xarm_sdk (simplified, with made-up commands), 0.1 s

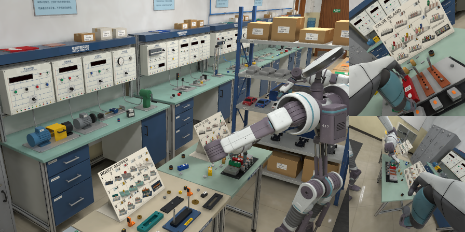R 598 -401 383, 0 0 -100, 17 99 0, 22, tips 24 29 133, 25 88 135, 9 54 92. L 489 158 71, 3 -2 -100, -91 -41 -2, 53, tips 21 -8 153, 21 -106 154, 9 -56 79. Base. Camera -1105 1653 1169, 81 -49 -34, -52 -86 0
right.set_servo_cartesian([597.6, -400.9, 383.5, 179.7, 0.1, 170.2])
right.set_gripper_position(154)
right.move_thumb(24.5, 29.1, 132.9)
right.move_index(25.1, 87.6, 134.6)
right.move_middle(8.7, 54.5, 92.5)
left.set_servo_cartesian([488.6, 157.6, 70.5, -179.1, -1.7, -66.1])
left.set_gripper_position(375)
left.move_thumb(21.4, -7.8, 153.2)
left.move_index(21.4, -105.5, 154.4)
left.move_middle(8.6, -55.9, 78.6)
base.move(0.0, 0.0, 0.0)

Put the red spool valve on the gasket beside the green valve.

right.set_servo_cartesian([597.6, -400.8, 383.7, 179.8, 0.1, 170.2])
right.set_gripper_position(157)
right.move_thumb(24.5, 29.0, 132.8)
right.move_index(25.0, 87.6, 134.5)
right.move_middle(8.7, 53.8, 92.2)
left.set_servo_cartesian([488.6, 157.6, 72.5, -179.0, -1.7, -66.1])
left.set_gripper_position(267)
left.move_thumb(22.4, -26.8, 152.2)
left.move_index(22.5, -86.5, 153.4)
left.move_middle(8.7, -56.0, 78.5)
base.move(0.1, -0.1, 0.0)
